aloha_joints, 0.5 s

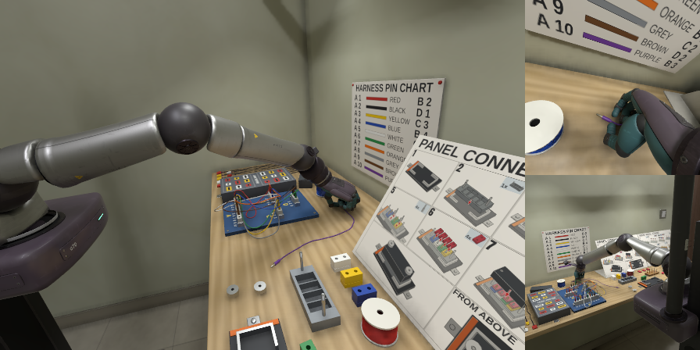R joints 0 83 40 42 -82 38 82, 818 160 -5, 10 20 -97, 90 -43 0, 5, tips 18 32 106, 18 61 108, 6 43 74, -10 40 66, -22 39 59. Torso joints 663. Base. Camera 482 -495 405, 13 93 -35, 98 -18 -12
[-0.002, 1.446, 0.694, 0.735, -1.431, 0.669, 1.439, 0.05, 0.018, 0.032, 0.106, 0.018, 0.061, 0.108, 0.006, 0.043, 0.074, -0.010, 0.040, 0.066, -0.022, 0.039, 0.059, 0.663, 0.000, 0.000, 0.000]

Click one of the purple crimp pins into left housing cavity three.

[-0.008, 1.458, 0.690, 0.724, -1.431, 0.665, 1.440, 0.00, 0.018, 0.037, 0.107, 0.018, 0.057, 0.108, 0.006, 0.043, 0.074, -0.010, 0.040, 0.066, -0.022, 0.039, 0.059, 0.663, 0.000, 0.000, 0.000]
